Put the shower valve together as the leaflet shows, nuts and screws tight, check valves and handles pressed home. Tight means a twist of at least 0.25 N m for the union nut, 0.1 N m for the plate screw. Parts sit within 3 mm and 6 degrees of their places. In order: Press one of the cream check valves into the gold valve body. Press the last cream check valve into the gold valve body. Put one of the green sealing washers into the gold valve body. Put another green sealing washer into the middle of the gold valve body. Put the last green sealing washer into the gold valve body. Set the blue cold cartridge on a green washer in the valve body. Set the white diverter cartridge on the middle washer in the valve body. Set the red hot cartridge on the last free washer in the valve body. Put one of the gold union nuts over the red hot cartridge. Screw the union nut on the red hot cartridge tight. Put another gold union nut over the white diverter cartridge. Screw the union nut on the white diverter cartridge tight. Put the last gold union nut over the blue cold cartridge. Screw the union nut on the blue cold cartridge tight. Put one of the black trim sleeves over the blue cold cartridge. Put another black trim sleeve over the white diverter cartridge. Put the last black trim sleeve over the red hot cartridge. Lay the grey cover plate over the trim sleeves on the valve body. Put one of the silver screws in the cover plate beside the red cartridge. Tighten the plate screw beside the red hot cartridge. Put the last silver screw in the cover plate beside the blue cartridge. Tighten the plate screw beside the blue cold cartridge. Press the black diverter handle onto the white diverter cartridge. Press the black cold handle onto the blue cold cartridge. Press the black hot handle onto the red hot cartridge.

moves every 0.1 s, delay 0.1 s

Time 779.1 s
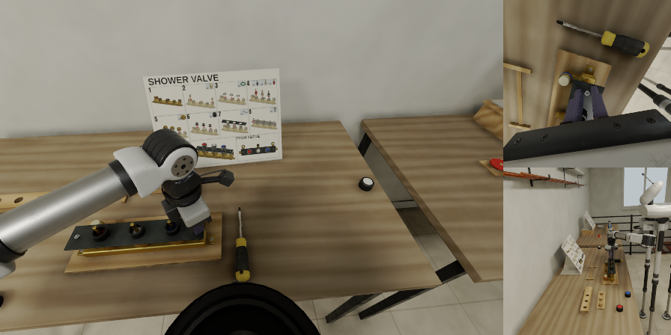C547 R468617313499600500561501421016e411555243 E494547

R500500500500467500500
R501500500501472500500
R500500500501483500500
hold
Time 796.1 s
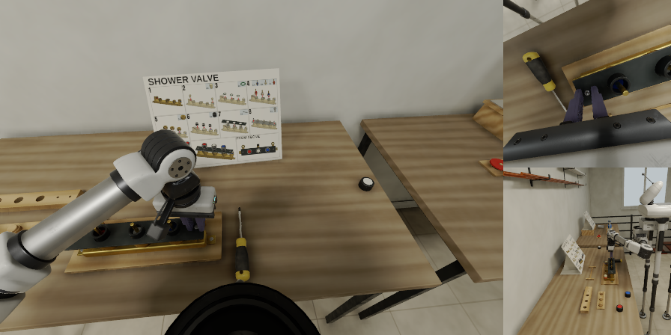C547 R468617313500600501400500498016e408577248 E494547

R500500501501467499500
R500500501501467499500
R500500500500467500500
R500500500500467500500
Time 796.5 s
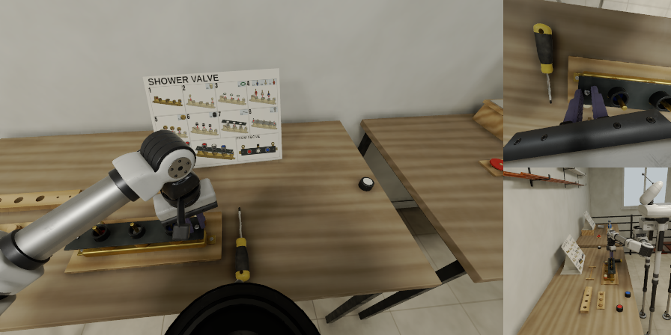C547 R468617313500600501412501453016e408573246 E494547

R500500500500467500500
R500500500500467500500
R500500500500467500500
R500500500500467499500
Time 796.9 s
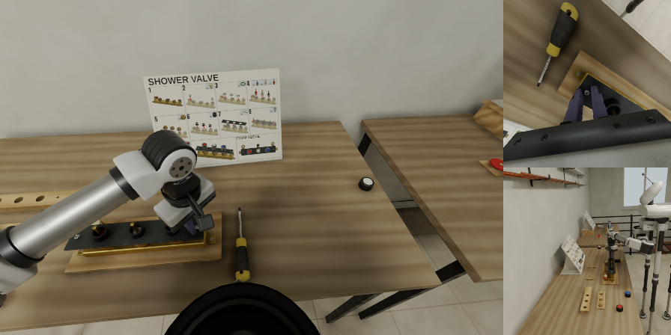C547 R468618313499600501442500419016e408569246 E494547

R500500500501467499500
R500500500501467500500
R500500500500467500500
R501500500500467500500
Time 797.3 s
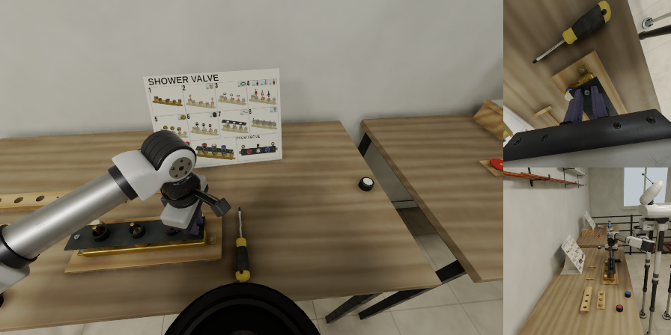C547 R468618313499600501484501401016e409565244 E494547

R500500500500466500500
R500499500500466500500
R500499500500467499500
R500500500501467499500
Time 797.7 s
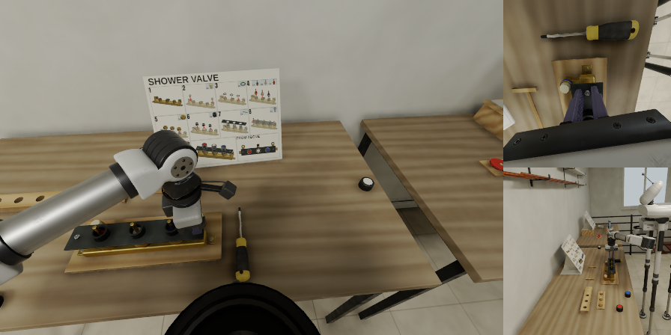C547 R468618313499600501525501403016e410560244 E494547

R500501500501467500500
R500500499500467500500
R500500499500467500500
R500500500500467500500
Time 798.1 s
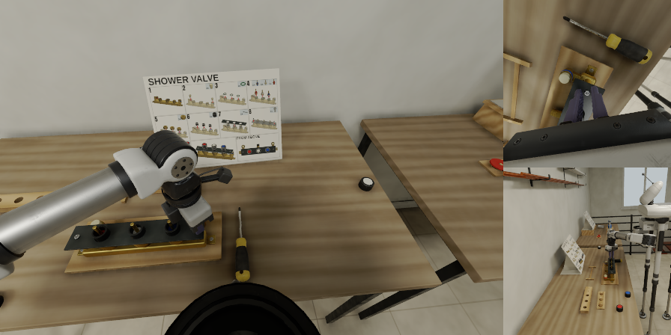C547 R468618313499600501570501429016e411555243 E494547

R500500500500472500500
R500500500500484500500
hold
R500500500
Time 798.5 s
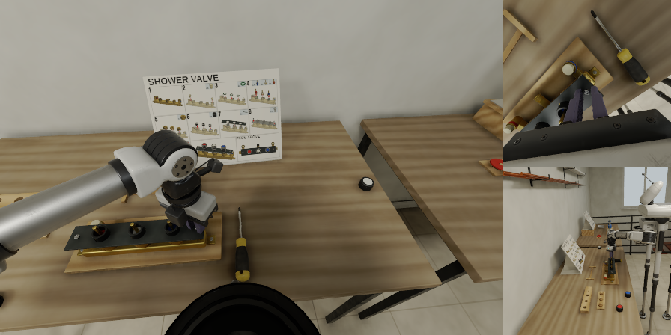C547 R468618313499600500591501459016e412551243 E494547

R500500500500500500500
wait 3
R499500501500500500484
hold
R500500500
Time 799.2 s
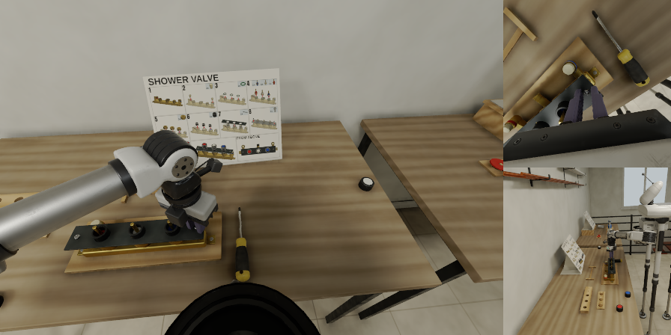C547 R468618313499600500591501460016e412550243 E494547

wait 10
R500500500500500500500
hold
hold
hold
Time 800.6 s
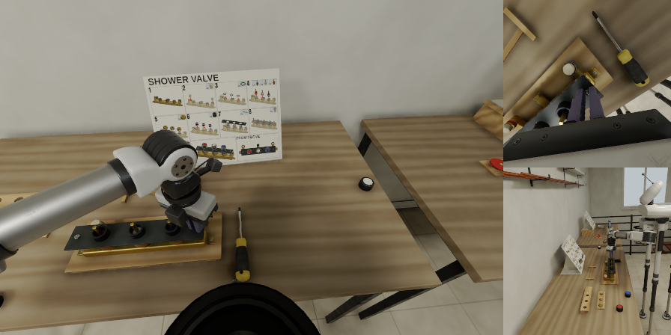C547 R468617313499600500591501460009e412551242 E494547

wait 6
R500500500500506500500
R500500500500522500500
R500500500500536500500
R500500500500542500500
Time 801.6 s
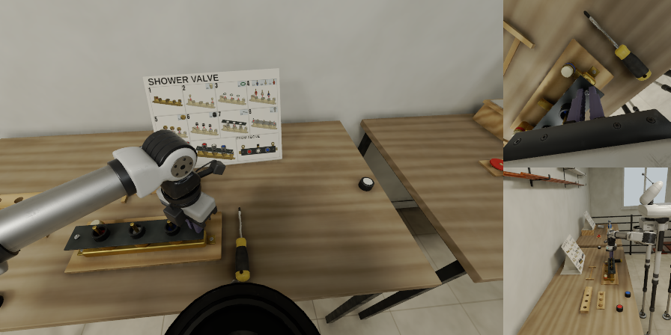C547 R468618313499600500586501449009e412552243 E494547

R500500500500542500500
R500500500500543500500
R500500500500543500500
R500500500500543500500
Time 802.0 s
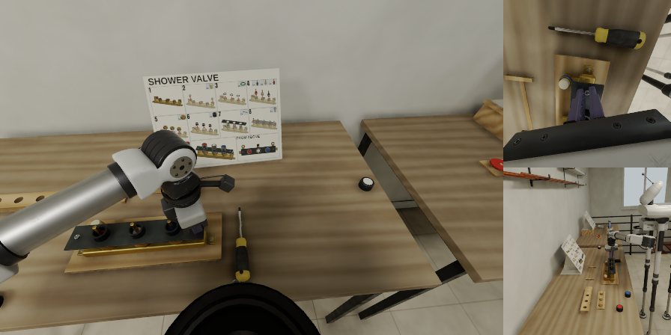C547 R468618313500600501536501407009e410559243 E494547

R500500500500542501500
R500500500500543501500
R500500500500543500500
R500500500500543500500
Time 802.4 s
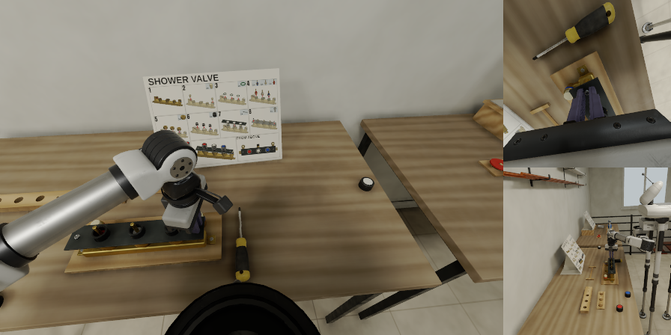C547 R468618313499600501477501403009e409564245 E494547

R500500500500543500500
R500500500500543500500
R500500500500543500500
R500500500500542500500
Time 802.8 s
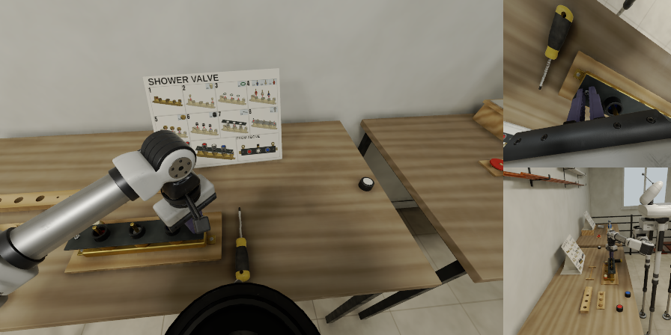C547 R468618313500600501426501432009e408570246 E494547

R500500500500542501500
R500500500500543501500
R500500500500543500500
R500500500499543500500
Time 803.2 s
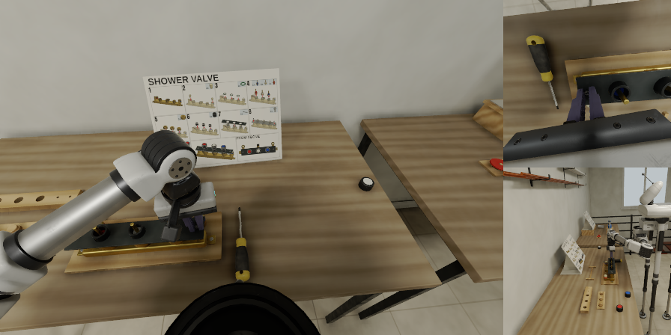C547 R468618313500600501403500478009e408575247 E494547

R500500500499543500500
R500500500500537501500
R500500500500522500500
hold
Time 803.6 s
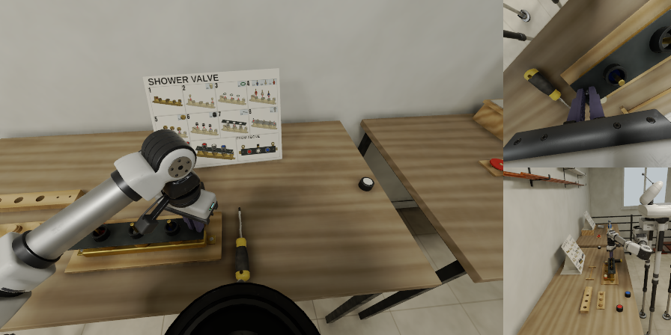C547 R468618313500600501408499538009e408580249 E494547

R499500500500501500500
hold
R500500500500500500514
R500500500500500500508
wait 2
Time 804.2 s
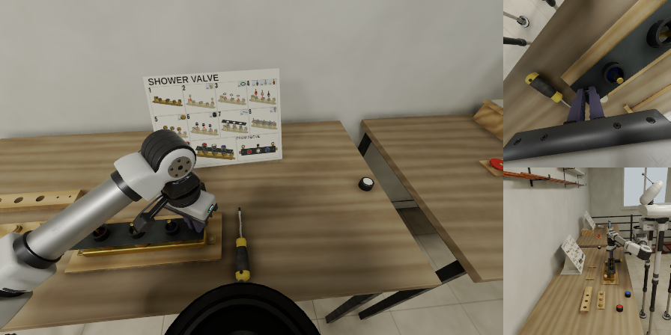C547 R468618313500600500409500541009e408580249 E494547

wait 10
R500500500500500500483
hold
hold
hold
hold
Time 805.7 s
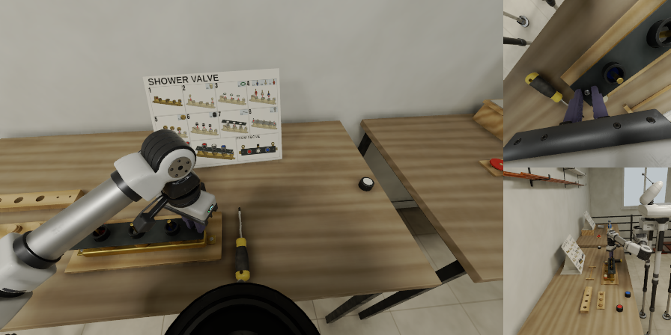C547 R468618313500600500409500541015e408580249 E494547

hold
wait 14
R500500500500500500515
R500500500500500500507
hold
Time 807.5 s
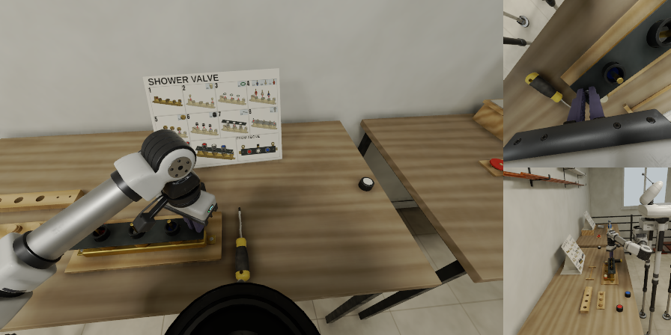C547 R468618313500600500409500541009e408580249 E494547

hold
hold
hold
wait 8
R500500500500495500500
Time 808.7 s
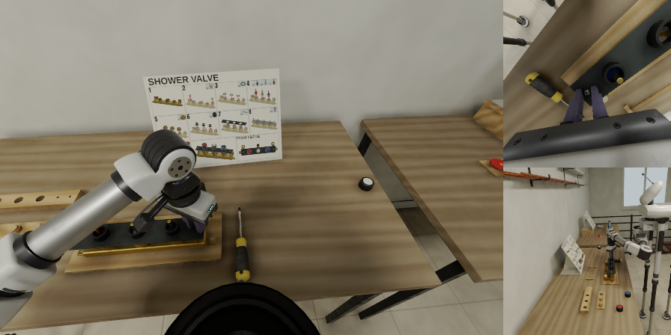C547 R468618313500600500409500541016e408580249 E494547

R500500500500483500500
R500500500500473500500
R500500500500468500500
R500500500500467500500
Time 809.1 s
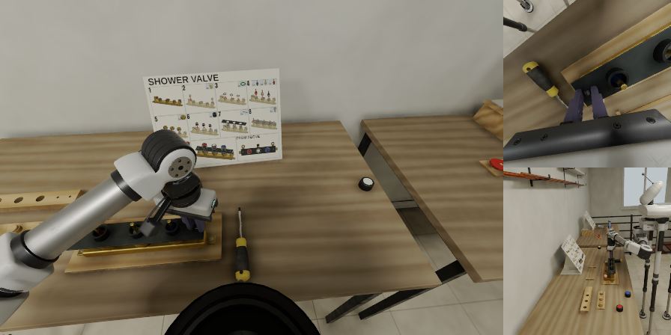C547 R468618313500600500401500516016e408579248 E494547

R500500500500466500500
R500500500500466500500
R500500500500467499500
R500500500500467499500
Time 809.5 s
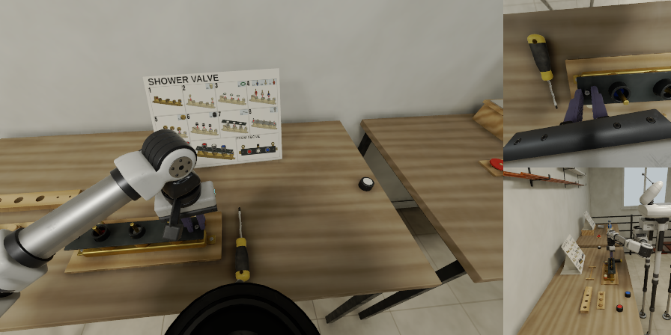C547 R468618313500600500405500470016e408575247 E494547

R500500500501467500500
R500500500501467500500
R500500500500467500500
R500500500500467500500
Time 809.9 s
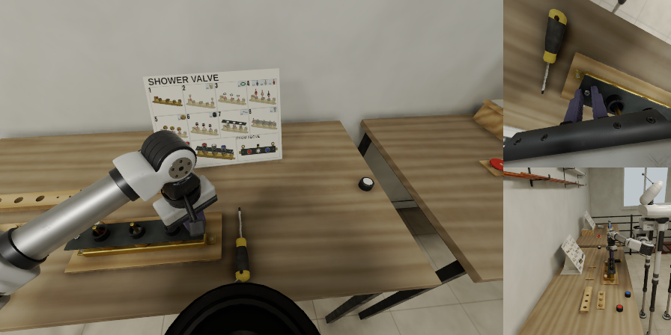C547 R468618313500600501424500435016e408571246 E494547

R500500500500467500500
R500500499500467499500
R500500500500467499500
R500500500500467500500
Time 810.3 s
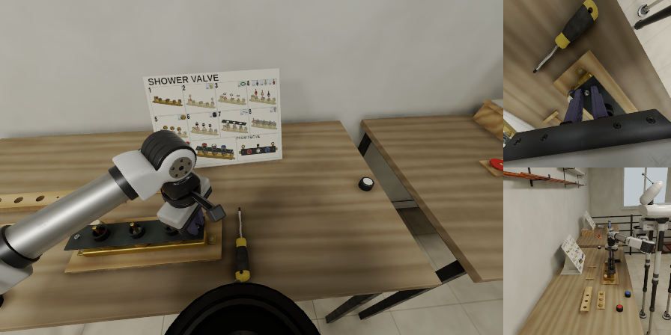C547 R468618313500600501467501406016e409567245 E494547

R500500501500467500500
R500500500500467500500
R500500500500466500500
R500499500500466500500
